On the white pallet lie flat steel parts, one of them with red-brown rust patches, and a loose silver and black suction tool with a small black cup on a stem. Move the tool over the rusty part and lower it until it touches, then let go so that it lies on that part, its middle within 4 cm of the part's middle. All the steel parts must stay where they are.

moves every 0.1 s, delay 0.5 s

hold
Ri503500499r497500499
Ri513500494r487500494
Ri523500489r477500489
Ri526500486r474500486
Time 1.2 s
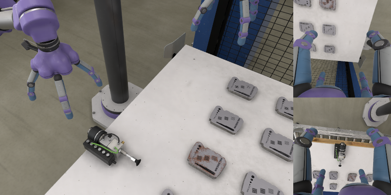C550 R433643386500600500596500529196t500390679i609500679m500609679r391500679 L566607432500600500404500470195t500610679i610500679m500390679r390500679

Ri522500486r478500486
Ri516500488r484500488
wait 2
R501501499t500501500m500499500
R508508493498496497500t500512500m500488500
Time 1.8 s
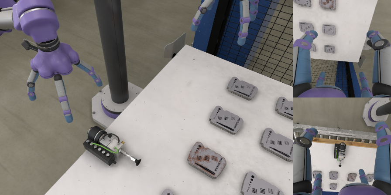C550 R433643386500600500596500529196t500390679i636500665m500609679r364500665 L566607432500600500404500470195t500610679i610500679m500390679r390500679

R516517487496492495500
R518522484495489493500t500511500m500489500
R518523484494487491500t500507499m500490499
R516522485493486490500t500505500m500489500
R514521486493486490500t500505500m500489500
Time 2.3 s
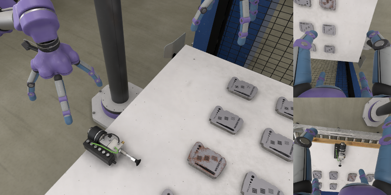C550 R434644385502600499595499531194t500393679i646500658m500606679r354500658 L566607432500600500404500470195t500610679i610500679m500390679r390500679

R513521488493487490500t500506500m500488500
R512521488492487490500t500508500m500489500
R511523489492487490500t500508500m500490500
R511525489493486490500t500508500m500495500
R510528489493486490500t500508500m500497500
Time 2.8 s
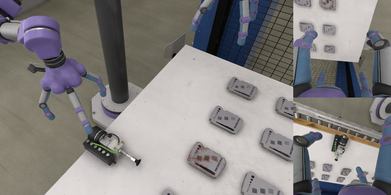C550 R443656377517598493584489553161t500408679i646500658m500588679r354500658 L566607432500600500404500470195t500610679i610500679m500390679r390500679

R509530489493487491500t500508500
R508529491494489492500t500501500i499500501m500491499r501500501
R507526492495492494500t500501500i500500499m500499500r500500499
R504517495497496496500t500502500m500501500
Ri501500499r499500499
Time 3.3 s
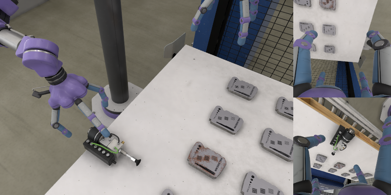C550 R450668371535593488566484573137t500420679i646500658m500576679r354500658 L566607432500600500404500470195t500610679i610500679m500390679r390500679

hold
hold
hold
R504516497
R508532495
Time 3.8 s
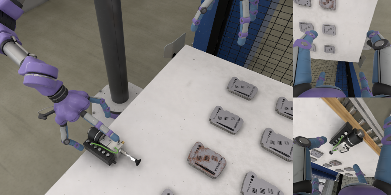C550 R453679368545588488555483582130t500424679i645500657m500574679r355500658 L566607432500600500404500470195t500610679i610500679m500390679r390500679

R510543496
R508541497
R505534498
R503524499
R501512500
